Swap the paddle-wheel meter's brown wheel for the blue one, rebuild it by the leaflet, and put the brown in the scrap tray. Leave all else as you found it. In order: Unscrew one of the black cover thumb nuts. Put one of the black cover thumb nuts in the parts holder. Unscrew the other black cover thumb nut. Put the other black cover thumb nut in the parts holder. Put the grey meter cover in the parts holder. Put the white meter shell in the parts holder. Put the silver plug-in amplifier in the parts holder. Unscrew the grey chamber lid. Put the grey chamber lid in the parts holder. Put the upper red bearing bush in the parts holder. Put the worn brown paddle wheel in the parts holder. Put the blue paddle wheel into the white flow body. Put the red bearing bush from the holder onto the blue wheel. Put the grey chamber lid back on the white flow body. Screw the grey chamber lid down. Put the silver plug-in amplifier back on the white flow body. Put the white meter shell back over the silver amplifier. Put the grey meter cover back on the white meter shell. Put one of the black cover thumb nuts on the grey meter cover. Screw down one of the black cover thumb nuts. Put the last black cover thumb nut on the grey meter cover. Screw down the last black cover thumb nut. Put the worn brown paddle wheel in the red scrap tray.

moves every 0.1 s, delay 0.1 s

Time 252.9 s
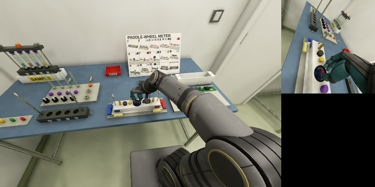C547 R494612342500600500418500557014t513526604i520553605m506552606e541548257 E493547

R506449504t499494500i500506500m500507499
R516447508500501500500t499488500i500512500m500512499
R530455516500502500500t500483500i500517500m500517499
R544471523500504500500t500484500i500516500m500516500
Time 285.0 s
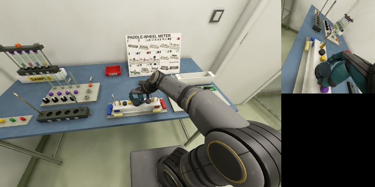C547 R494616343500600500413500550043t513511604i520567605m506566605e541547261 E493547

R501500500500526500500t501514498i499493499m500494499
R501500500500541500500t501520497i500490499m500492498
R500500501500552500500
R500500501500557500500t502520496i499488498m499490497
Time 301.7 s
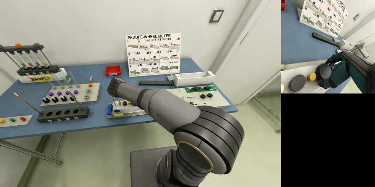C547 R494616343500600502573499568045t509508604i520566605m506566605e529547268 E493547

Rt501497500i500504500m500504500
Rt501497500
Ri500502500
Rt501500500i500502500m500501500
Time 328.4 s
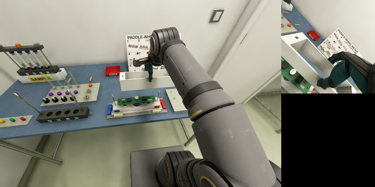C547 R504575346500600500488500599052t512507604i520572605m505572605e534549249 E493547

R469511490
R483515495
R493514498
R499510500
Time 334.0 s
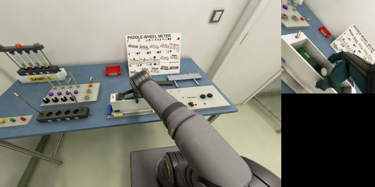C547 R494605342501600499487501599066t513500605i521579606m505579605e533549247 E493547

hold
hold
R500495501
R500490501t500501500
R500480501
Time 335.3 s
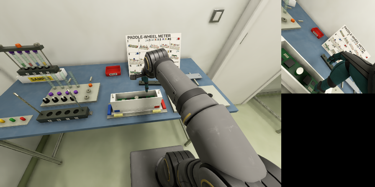C547 R511589351501600499487501599072t513497604i520581606m506581605e535548251 E493547

R562501533
R563501533
R562501533
R562502533
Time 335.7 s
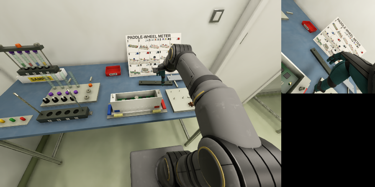C547 R532590362500600500488501599072t513497604i520581606m506581605e536547261 E493547

R561502534
R560505535
R557509538
R553516541
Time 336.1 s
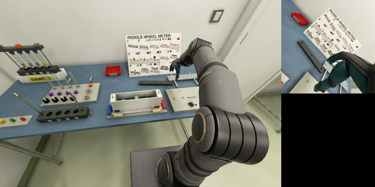C547 R553591374500600499488501599072t513497604i520581606m506581605e538548276 E493547

R549523543
R543530545501500501500
R538535546
R534538547
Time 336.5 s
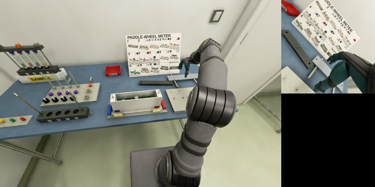C547 R569598388500600499488501599072t513497604i520581606m506581605e543555295 E493547

R532539548
R530537545
R528535542
R523531535
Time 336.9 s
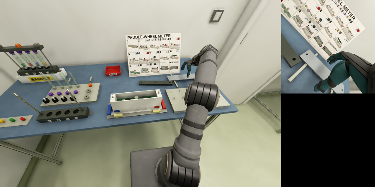C547 R580611404500600499487501599072t513497604i520581606m506581605e552570311 E493547

R518527529
R512521519
R506516511
R503510504
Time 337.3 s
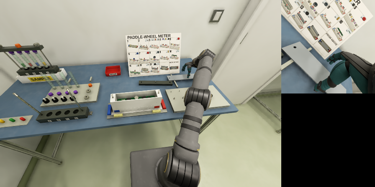C547 R586620413499600500488500599072t513497604i520581606m506581605e558584318 E493547

R500506502
hold
hold
R500500500
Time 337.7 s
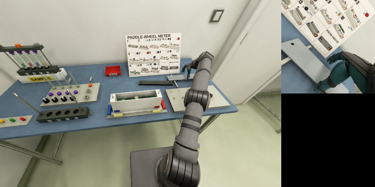C547 R587623414500600500488500599072t513497604i520581606m506581605e558584319 E493547

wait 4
R499499499
hold
hold
hold
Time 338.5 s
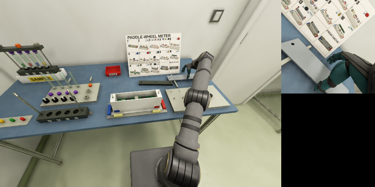C547 R586623413500600500488500599072t513497604i520581606m506581605e558584318 E493547

R500500500
hold
R500501500
R500505500
R500510499
R500512499
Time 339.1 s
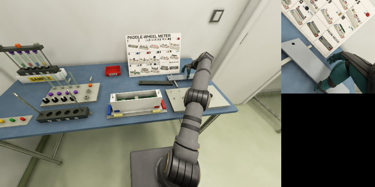C547 R586624413500600500488500599072t513497604i520581606m506581605e557583318 E493547

R499512499
R500508500
R500505500
hold
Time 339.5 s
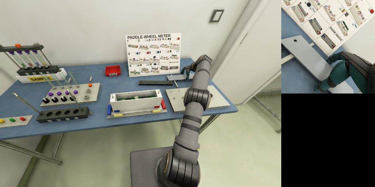C547 R586627413499600500488500599072t513497604i520581606m506581605e557582318 E493547

hold
hold
Rt500505500i500496500m500495500
hold
Rt500505500i500496500m500495500
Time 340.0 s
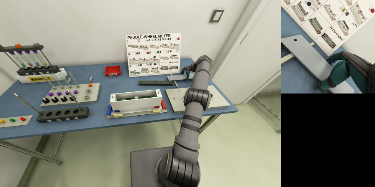C547 R586628413500600500488500599065t513500605i520578606m505578605e557582318 E493547

Rt500505500i500496500m500495500
Rt500505500i500496500m500495500
Rt500505500i500496500m500495500
Rt500505500i500496500m500495500
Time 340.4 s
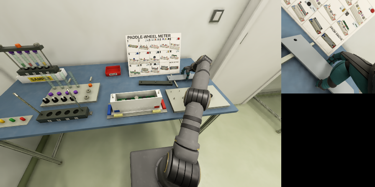C547 R586628413500600500488500599055t513505604i520573605m505573605e557582318 E493547

Rt500499500i500496500m500501500
Rt500503500i500499500m500499500
Rt500510500i500497500m500496500
Rt500518499i500494500m500492499
Rt501520499i500492500m500491499
Rt501519498i499491500m500490499
hold
R500496500
R500490500m499490498
R499481497
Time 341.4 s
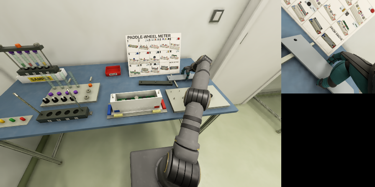C547 R586627413500600500488500599053t513507605i520573606m506573606e557583318 E493547

R497472493
R493463483
R487459470
R483457458
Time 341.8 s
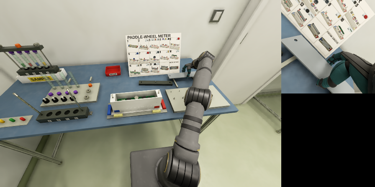C547 R585618410500600500488500599053t513507605i519573606m505572605e554574313 E493547

R480456452
R479457451
R478458452
R474461453
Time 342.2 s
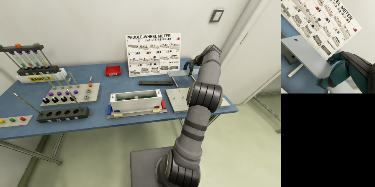C547 R578603395500600501488499599053t513507605i519573606m505572605e547557298 E493547

R468465454
R460472456
R453479460
R446486464
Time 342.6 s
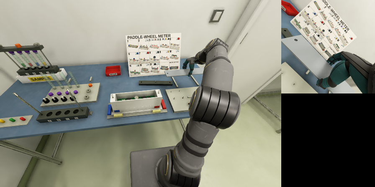C547 R567592379500600501488499599053t513507605i519573606m505572605e540549280 E493547

R442491468
R440495470
R440497471
R440498472499500500500
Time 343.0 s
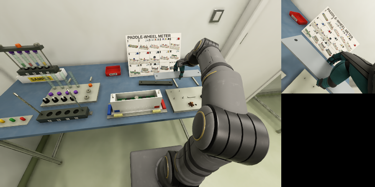C547 R545589367500600501488499599053t513507605i519573606m505572605e537547264 E493547

R440498472
R440497472
R440497472
R440497472
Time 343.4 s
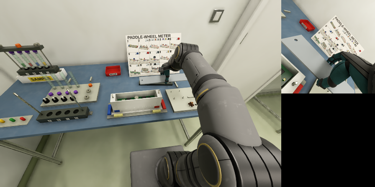C547 R524588357500600500488500599053t513507605i519573606m505572605e535548253 E493547

R440498472t499518498
R442498473
R446498474
R454501478
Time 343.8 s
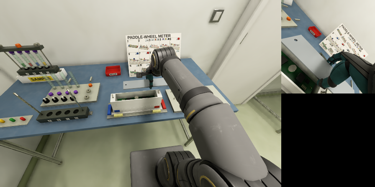C547 R506588349500600500488500599053t512507605i519572606m505572605e534549248 E493547

R464508483
R477513490
R488515495
R497512499
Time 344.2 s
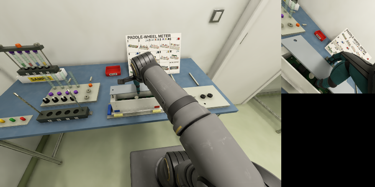C547 R494591343500600500488500599053t512507605i519572606m505572605e533550246 E493547

R500508500
R501504501t502518498
hold
hold
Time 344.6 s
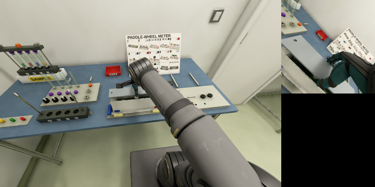C547 R494594342500600500488500599053t513507605i519572606m505572605e533550246 E493547

R501500501
hold
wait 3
R501500502
hold
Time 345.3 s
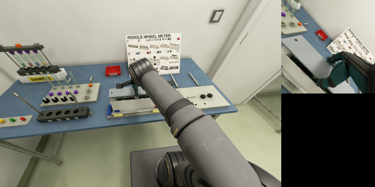C547 R494594343500600500488500599053t513507605i519572606m505572605e533550246 E493547

hold
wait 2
R501500500
R501501500501499501500
R501503500
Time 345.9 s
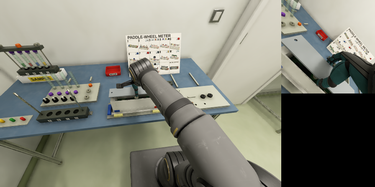C547 R494594343500600500488500599053t513507605i519572606m505572605e533550246 E493547

R501505500
R501507501
R501508501
R501507501t500519498m501490499
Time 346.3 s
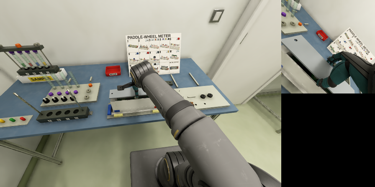C547 R494596343499600501487499599053t513507605i519572606m505572605e533550245 E493547

hold
hold
hold
R500500500499500501500
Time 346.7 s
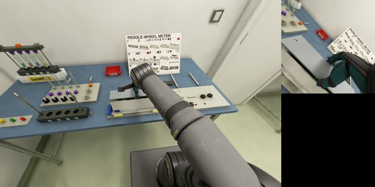C547 R494597343499600501487499599053t513507605i519572606m506572605e533550245 E493547

R500502500
R500508500
R501512501
R501512501
